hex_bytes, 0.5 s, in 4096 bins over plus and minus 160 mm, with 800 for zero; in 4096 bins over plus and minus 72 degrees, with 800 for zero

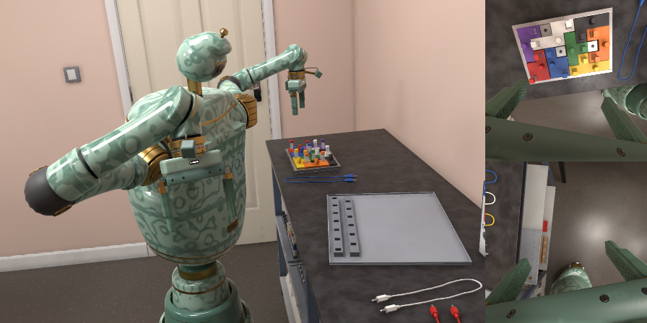R -113 402 850, 11 95 -29, -93 -1 -37, 110. L 182 475 1948, 0 100 -1, -33 -1 -94, 110. Base. Camera 702, -3 33 94, 100 9 0

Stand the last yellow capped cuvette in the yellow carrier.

done
